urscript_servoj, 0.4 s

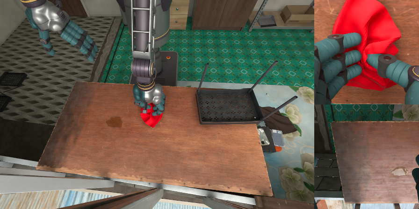R joints 6 24 1 112 -31 46 -74, 594 -323 304, 1 0 -100, 0 100 0, 202, tips 0 -119 232, 37 116 235, 0 116 235, -37 116 235. L joints -15 69 -21 82 1 34 96, 750 90 30, 0 0 -100, 0 -100 0, 9, tips 0 14 223, 37 -22 231, 0 -23 231, -37 -23 231. Torso joints 154. Camera 1143 209 803, -47 -10 -88, -10 99 -5
servoj([0.1122, 0.4231, 0.0171, 1.9491, -0.5326, 0.8078, -1.2854]) # right
rq_move(0) # right
set_thumb([0.000, -0.119, 0.232]) # right
set_index([0.037, 0.116, 0.235]) # right
set_middle([0.000, 0.116, 0.235]) # right
set_ring([-0.037, 0.116, 0.235]) # right
servoj([-0.2610, 1.1979, -0.3671, 1.4227, 0.0216, 0.5887, 1.6683]) # left
rq_move(244) # left
set_thumb([0.000, 0.014, 0.223]) # left
set_index([0.037, -0.022, 0.231]) # left
set_middle([0.000, -0.023, 0.231]) # left
set_ring([-0.037, -0.023, 0.231]) # left
set_torso([0.154])

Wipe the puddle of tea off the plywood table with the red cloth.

rq_move(255) # left
set_thumb([0.000, 0.005, 0.223]) # left
set_index([0.037, -0.013, 0.230]) # left
set_middle([0.000, -0.013, 0.230]) # left
set_ring([-0.037, -0.012, 0.230]) # left
